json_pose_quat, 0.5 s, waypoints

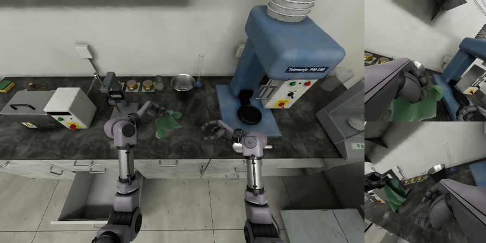R 554 -112 1007, -11 87 -48, 99 10 -5, 39, tips 15 20 124, 23 74 125, 5 74 125, -11 40 66, -27 38 60. L 617 73 1091, 12 -88 -45, -99 -11 -5, 0, tips 12 -35 124, 21 -49 125, 5 -50 126, -12 -43 56, -28 -40 51. Base. Head 0 57. Camera 230 0 1614, 54 0 -84, 0 -100 0
{"right": {"position": [0.554, -0.112, 1.007], "rotation": [0.391, -0.589, -0.629, -0.324], "gripper": 0.039, "thumb": [0.015, 0.020, 0.124], "index": [0.023, 0.074, 0.125], "middle": [0.005, 0.074, 0.125], "ring": [-0.011, 0.040, 0.066], "little": [-0.027, 0.038, 0.060]}, "left": {"position": [0.617, 0.073, 1.091], "rotation": [0.332, 0.625, -0.578, 0.405], "gripper": 0.000, "thumb": [0.012, -0.035, 0.124], "index": [0.021, -0.049, 0.125], "middle": [0.005, -0.050, 0.126], "ring": [-0.012, -0.043, 0.056], "little": [-0.028, -0.040, 0.051]}, "base": [0.000, 0.000, 0.000], "head": [-0.001, 1.002]}

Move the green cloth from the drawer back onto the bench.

{"right": {"position": [0.602, -0.049, 1.002], "rotation": [0.496, -0.505, -0.554, -0.440], "ring": [-0.011, 0.040, 0.065]}, "left": {"rotation": [0.332, 0.626, -0.577, 0.406], "thumb": [0.021, -0.080, 0.099], "index": [0.019, -0.025, 0.112], "middle": [0.005, -0.028, 0.111], "ring": [-0.012, -0.042, 0.056], "little": [-0.027, -0.040, 0.051]}, "head": [0.001, 1.002]}
